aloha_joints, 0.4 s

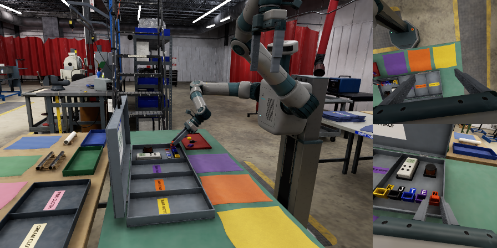R joints 90 37 -112 126 -151 77 104, 649 -125 55, 71 0 -70, 1 -100 0, 32. L joints 130 -6 74 75 53 114 96, 460 562 526, 0 0 -100, 0 100 0, 128. Torso joints 658. Base. Camera 862 1320 537, -19 -95 -24, -98 19 2
[2.271, -0.101, 1.293, 1.315, 0.924, 1.986, 1.677, 1.00, 1.577, 0.645, -1.963, 2.191, -2.627, 1.338, 1.821, 0.25, 0.658, 0.000, 0.000, 0.000]

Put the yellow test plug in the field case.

[2.270, -0.101, 1.294, 1.317, 0.924, 1.985, 1.676, 1.00, 1.690, 0.658, -1.947, 2.229, -2.436, 1.328, 1.696, 0.28, 0.659, 0.000, 0.000, 0.000]
